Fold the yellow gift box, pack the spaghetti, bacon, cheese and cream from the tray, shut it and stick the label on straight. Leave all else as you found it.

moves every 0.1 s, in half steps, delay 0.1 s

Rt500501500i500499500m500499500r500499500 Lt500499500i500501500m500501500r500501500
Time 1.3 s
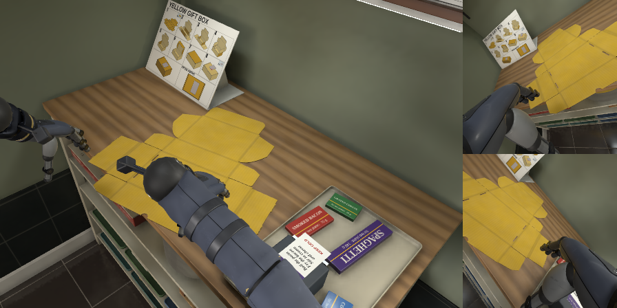C541 R484650375500600500545500589096t515488623i521606624m504606625r487607622l472604602e526616293 L406646409500600500455500411096t515512623i521394624m504394625r487393622l472396602e328641402

R500502506500496500500t500503501r500498500l500499501 L502504501503500497500t500497501i500502501l500501500
R499506519500490500500t500512503i500493502m500494500r500495500l500497502 L504510501509502495500t500492502i500504501m500503500e483500495
R499510530500486500500t500505501i500496501m500499500 L504518500512504492500t500494502e471496493
R498512538502482501500t500507501i500495501m500499500r500494500l500495503 L508522497515506491500t500498500m500501500r500501500l500499500e463494491
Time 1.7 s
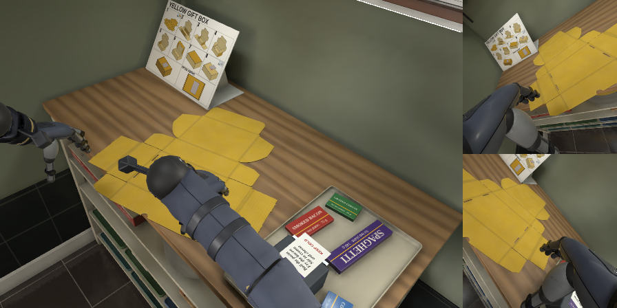C541 R484650378500600500541500591092t515495625i521601625m504603625r488603622l472602603e526616293 L407647409503600504454505411095t515507625i521398625m504396625r487394622l472397602e327641402

R498514542502480501500t500500499i500497500m500496500r500497500l500498501 L508526497515506489500m500503500r500504500l500503502e465502490
R498516547503478499500t500501499i500497500m500494500r500496500l500497502 L510528497519506486500i500501500m500501500r500501500l500500501
R499520551503474499500t500502499i500497499r500495500l500497501 L512532498521508485500t500499500r500505500l500504502
R499520556502474501500t500504500i500496500m500494500r500494500 L513532501521508485500t500492502i500504501m500502501r500506500l500505503
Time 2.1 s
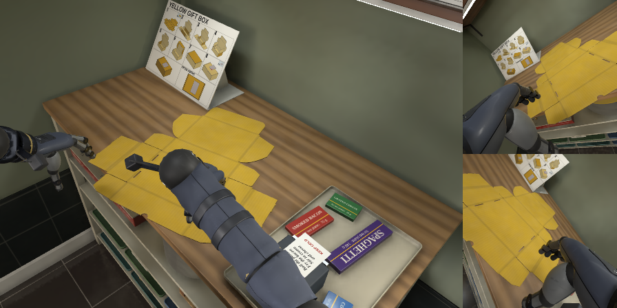C541 R484654387500600501525499597085t515498624i521597626m504598625r488598622l472599605e525619298 L409653409512598517451521415093t515507624i521400625m504398625r488397622l472397603e320642400

R497522557502474501500t500506500i500496500m500490500r500495500l500495502 L515536500522506483500t500496500i500504500m500504500r500504500l500502501
R498522558503472499500t500507500i500494500m500494500r500494500l500495502 L515536500525508482500t500497500i500504500m500505500r500504500l500502501
R498524558503470499500t500505500i500490500m500490500r500495500l500494501 L515538500526508483500t500499499i500502499r500504500l500503501
R498524558502472501500t500506500i500495500m500494500r500494500l500496500 L515540500526508483500t500498500i500503500m500505500r500505500l500502501
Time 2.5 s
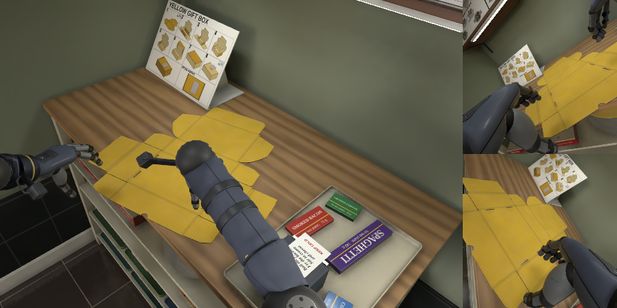C541 R483659400500600501504499600070t515505624i521590625m504590625r488590622l473589609e523622305 L413661410525591533450541424083t515501625i521404626m504402625r488403622l472402606e313650395

R498526558502472501500t500505500i500490500m500490500r500490500l500497500 L515542500525508482500t500497500i500504500m500505500r500504500l500502501
R500526558502474501500t500505500i500495500m500494500r500494500l500495500 L514542502525506482500t500497500i500504500m500505500r500504500l500503501
R498526558503474499500t500511500i500490500m500495500r500490500l500495500 L514542503525506482500t500497500i500504500m500505500r500504500
R499526556503476499500t500511500i500494500m500495500r500494500l500495500e475510542 L514540503525508482500t500497500i500501500m500501500r500504500l500504502e480530468
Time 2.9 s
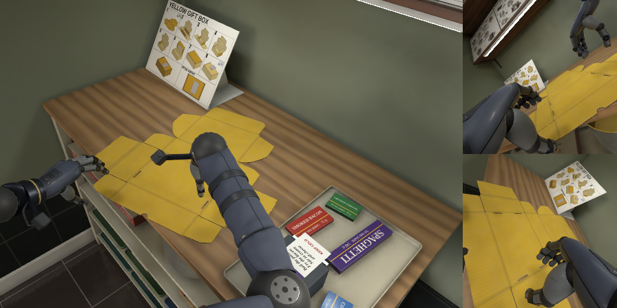C541 R483664413499600502484498599055t515511624i521580626m504580625r488581622l473583609e518626313 L417669410539579547453561436074t515498625i521409625m504408625r488408622l472407608e308659388

R498526553502478501500t500511500i500495500m500495500r500495500l500496500e471510540 L511538504525506482500t500486500i500507500m500504500r500503500
R500524549502480501500t500503500i500494500m500494500r500495500l500495500e471514540 L511536504524506484500t500498500i500504500m500504500r500503500l500503501e490534470
R498524542503482499500t500503500i500494500m500495500r500495500l500490500 L514538503523506486500t500497500i500502500m500502500e498540473
R498524538503486499500t500503500i500494500m500495500r500495500l500495500 L513536505521504485500t500492499i500505500m500505500e503538475
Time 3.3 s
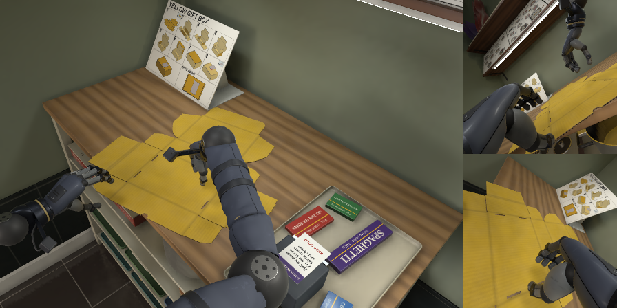C541 R483670424499600502467497594037t515521624i521572626m504574625r488574622l473577609e512629323 L420677411550564558459576450062t515491625i521414626m504412625r488412622l472411609e305665381

R498520532502490501500t500504500i500494500m500495500r500495500l500496500 L510528506519502486500t500501500i501500500m500502500
R499524523500494500500t500504500i500495500m500495500r500495500l500495500 L509528504516502487500i500499500m500501500
R499522519t500504500m500495500r500495500 L510526506513502488500
R498520516t500504500i500498500m500495500r500496500l500496500 L508526507513500490500
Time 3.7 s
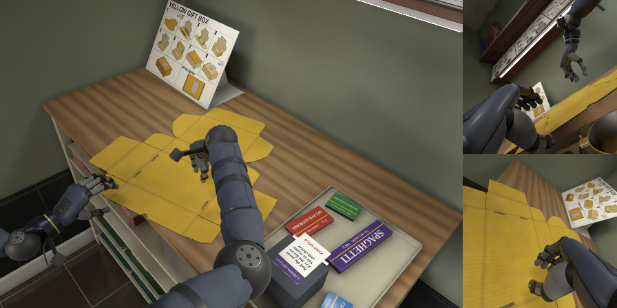C541 R482675431499600503461497592026t515525624i521565626m504567625r488567622l472569609e506632329 L423683413557551564466586462061t515491625i521414626m504414625r488413622l472411609e306672376

R497518514t500505500i500498500r500497500l500498500 L507522509513500490500
R497518514t500507498i500495499m500498499r500497500l500498500 L508522507511500489500
R497520514t500503500i500498500m500498500l500498500 L508518507510500491500
R499522513t500505499i500497499m500498500l500498500 L508514507507500494500
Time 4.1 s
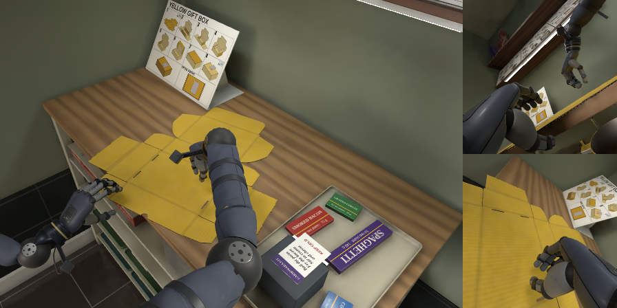C541 R482679434499600503461497592015t515532624i521561625m504563625r488563622l472566609e503634332 L424688415561540568473592470063t515492625i521414626m504414625r488413622l472411609e308677374

R498520510t501509497i500495498m500497499r500499500 L509506510
R498518510t500501500i500498500m500499500r500499500l500499500 L511502515
R499516508t500503500i500498500m500499500l500499500 L511498520
R499514508t499496502i500503501m500500501 L513496520
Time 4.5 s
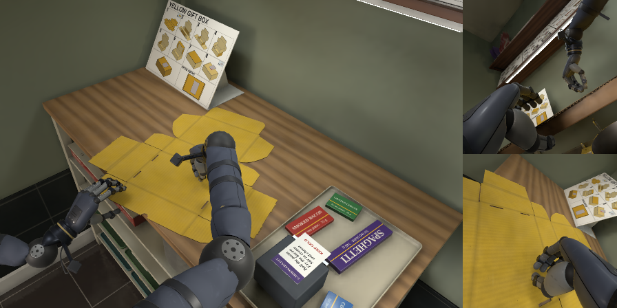C541 R481684436499600503461497592008t516537623i521558625m504561625r488562622l472564609e500636335 L427689418562538569475593472063t515492625i521414626m504414625r488413622l472411609e311679374

R500512504t500505498i500498499m500497499 L513496520
R497510501t499497501i500502501m499500500 L510498519
R497506501m500501500 L504498510
hold
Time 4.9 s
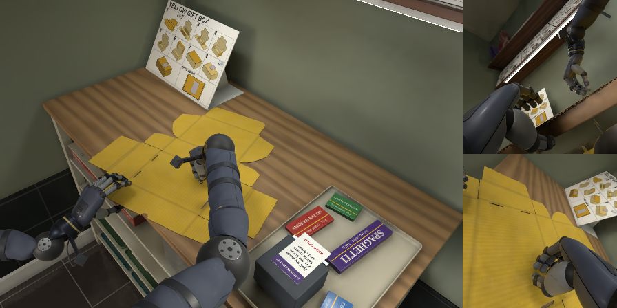C541 R481686437499600503461497592008t515536623i521559625m504560625r488561622l472563609e498637336 L429689422562538569475593472063t515492625i521414626m504414625r488413622l472411609e314679375

L500500500
Rt500499500
R501500498
R501502498
R500506500
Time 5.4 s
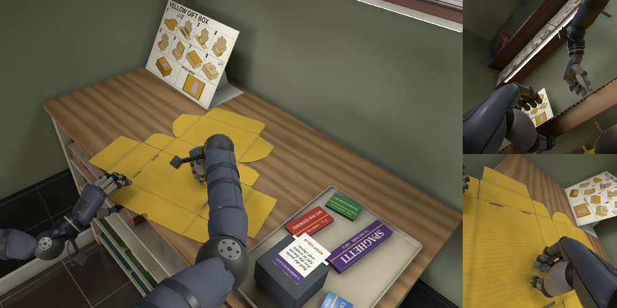C541 R481686437499600503461497592012t515533624i521560626m504561625r488561622l472563609e498638336 L429689422562538569475593472063t515492625i521414626m504414625r488413622l472411609e314679375

R500508500
R500510500
R500510500
R500512500
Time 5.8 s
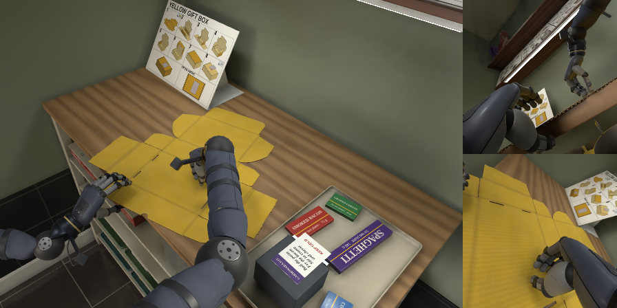C541 R481688437499600503461497592012t515533624i521560626m504561625r488561622l472563609e498638336 L429689422562538569475593472063t515492625i521414626m504414625r488413622l472411609e314679375

R500512500500498500500
hold
Rt501499501
R502514501
hold
R500514500
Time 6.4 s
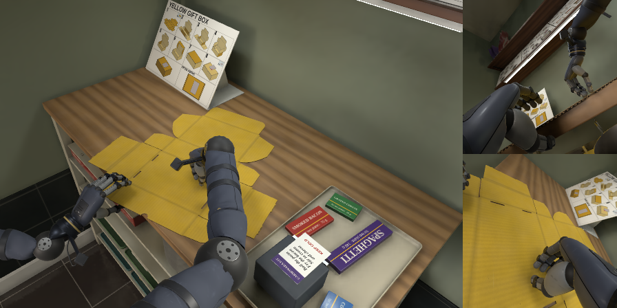C541 R481688437499600503460496592012t515533624i521560626m504561625r488561622l472563609e498638336 L429689422562538569475593472063t515492625i521414626m504414625r488413622l472411609e314679375

hold
L501500503
L500496504
L502494505
L502492505
Rt501498500 L502488505
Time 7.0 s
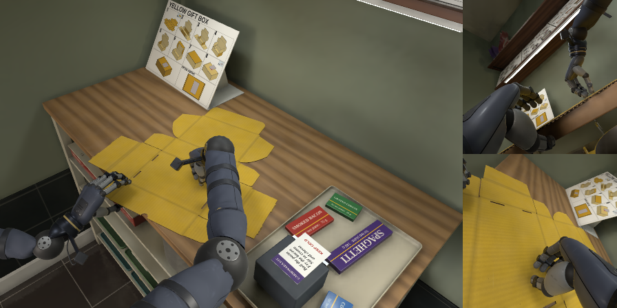C541 R481688437499600503460497592012t515533624i521560626m504561625r488561622l472563609e498638336 L429688422562538569475593472063t515492625i521414626m504414625r488413622l472411609e314679376

L500488504
L500486504
L503484503497500503500
R500512500 L503480503493500506500
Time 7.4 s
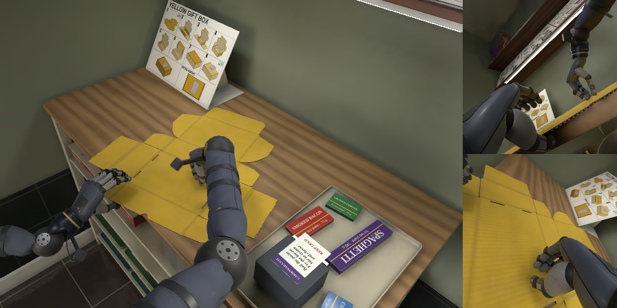C541 R481688437499600503460497592013t515533624i521560626m504561625r488561622l472563609e498638336 L429685423562538569475593472063t515493625i521414626m504414625r488413622l472411609e314678376

L501478503490500509500
R500514500 L502478505487500510500
L506476507487500512500t500497500
R500512500t501498501 L509476510486500514500
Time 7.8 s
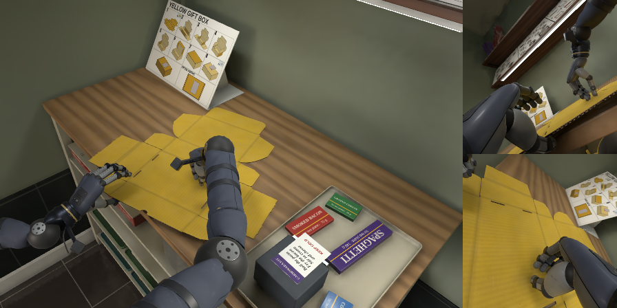C541 R481688437499600503460497592012t515533624i521560626m504561625r488561622l472563609e498638336 L429681423559546566470589465066t515495625i521414626m504414625r488413622l472411609e313676378

L510478513486500514500t500495499
L510478513484500513500t500494500
L511478515484500513500t501493500
R501518498t502498501 L513480516486500514500t501492500
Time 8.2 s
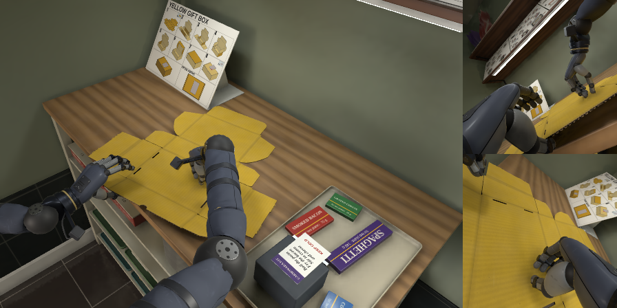C541 R481687438499600503460496592012t515533624i521560626m504561625r488561622l472563609e497638336 L431677425554558561461581456067t514496624i521414626m504414625r488413622l472411609e314670384

R501516498 L514482519486500514500e516462535
L515484521484500513500t501491500
R501516498i501500499 L514484523484500513500t502491501
Rt502496502 L517486522484500513500t503490501
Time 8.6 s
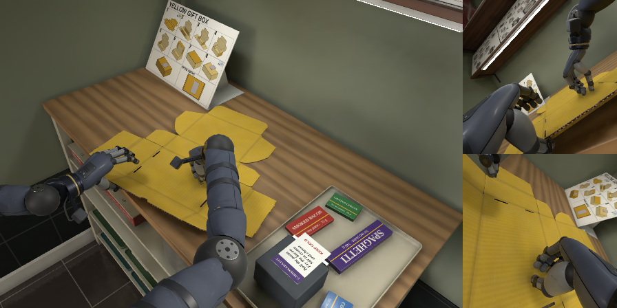C541 R481687438499600504460496592011t515534624i521561626m504561625r488561622l472563609e498638336 L433674429548570554454572448066t513495624i521414626m504414625r488413622l472411609e317663391

L519488523486500514500
R501516496t502494502 L520492525486500514500
R501514496t503492502 L520494525484498513500t504490500
Rt503490502i499500501 L519496527485498511500
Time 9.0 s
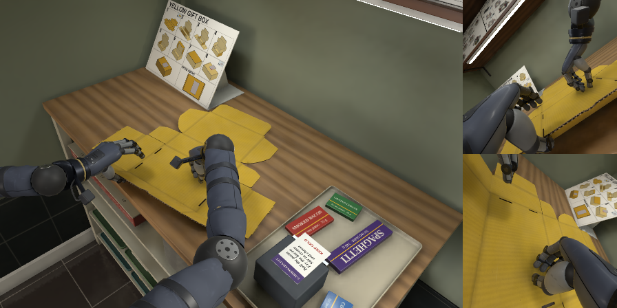C541 R481686438499600504460496592008t514538624i522561625m504561625r488561622l472563609e498638336 L436672433540580545447560441065t513494624i521414626m504414625r488413622l472411609e322656396

R499516497t504490502 L519496527487500512500t505490500
Rt504490502 L517498526487500512500
R500514496t505491502 L518500525487500512500
R500514496i500501500 L518502525487500510500e529474514
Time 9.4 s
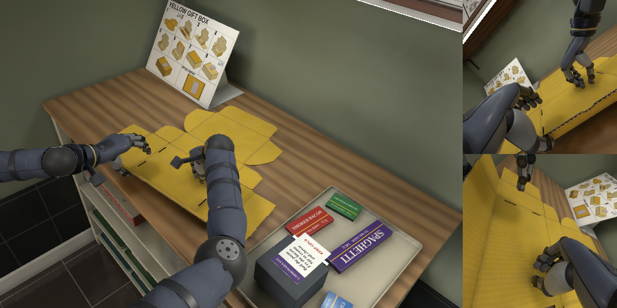C541 R481686438499600504460496592011t513534624i521560625m504561625r488561622l472563609e498638336 L438671438532588536442548435064t514493624i521414626m504414625r488413622l472411609e328650400

L517504522488498508500e527476513
Rt505495501 L512504518490498509500e522484509
Rt505496501 L510504513493500508500e519490506
L509502510493500506500t502494500
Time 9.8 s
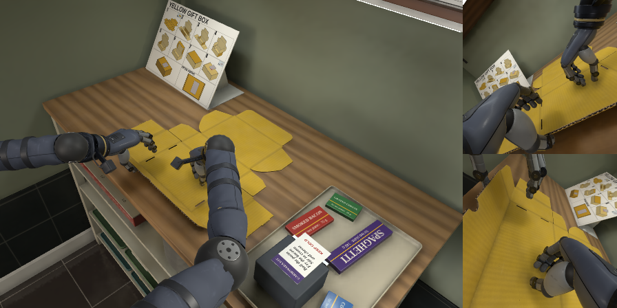C541 R481687438499600503460496592015t515530625i521561625m504561625r488561622l472563609e498638336 L441673442525593528438538431061t516490624i521414626m504414625r488413622l472411609e334646402

R501512498t504498500 L507504509494500504500t502495500
L508504507497498503500t502496500
R499512497t503499500 L506504507497498503500
R499512497 L505502504
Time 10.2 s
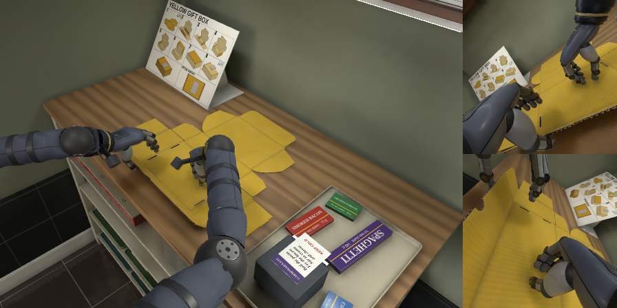C541 R481687438499600503460497592015t516530625i521561625m504561625r488561622l472563609e498638336 L442673443522594525437533430061t515490624i521414626m504414625r488413622l472411609e336644403

Rt502499500 Lt502497500
R499512497
Rt502499501
Lt502497501
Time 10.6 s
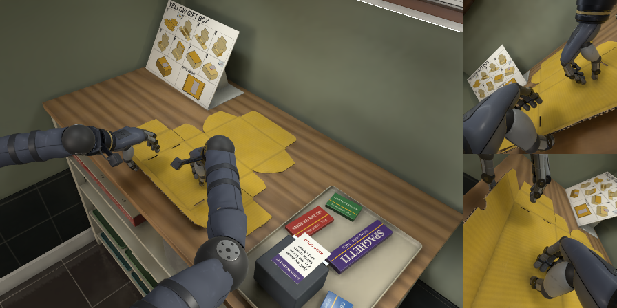C541 R481687437499600503460497592014t516531624i521561625m504561625r488561622l472563609e498638336 L442674444521595524437532429062t515491624i521414626m504414625r488413622l472411609e337644403

Rt502500501
Lt503497500
R498512499
hold
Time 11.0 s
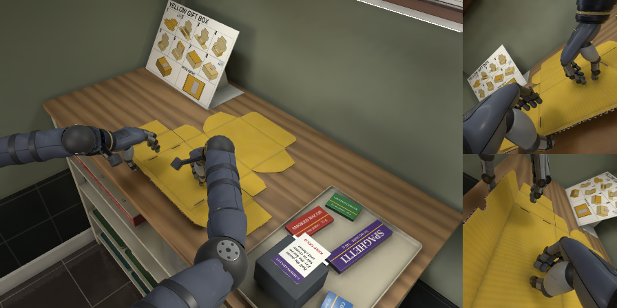C541 R481687437499600503460497592014t516532625i521561625m504561625r488561622l472563609e498638336 L443674444521595524437532429063t515492625i521414626m504414625r488413622l472411609e337644403

R498516499t501500500
R500522500 Lt501497500
R500526500
R500530500
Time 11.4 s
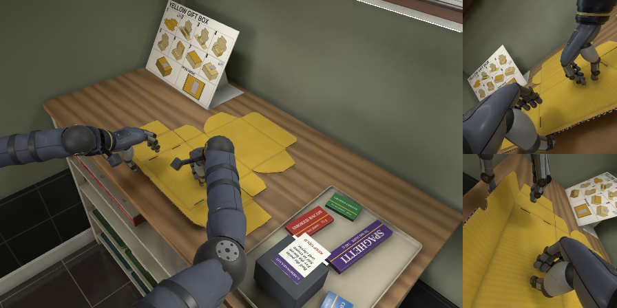C541 R481688437499600503460496592013t515532625i521561625m504561625r488561622l472563609e497639336 L442673444521595524437532429063t516492625i521414626m504414625r488413622l472411609e337644403

R500532500t502500500
R500534500
R500536500
Rt502501501 Lt500497500
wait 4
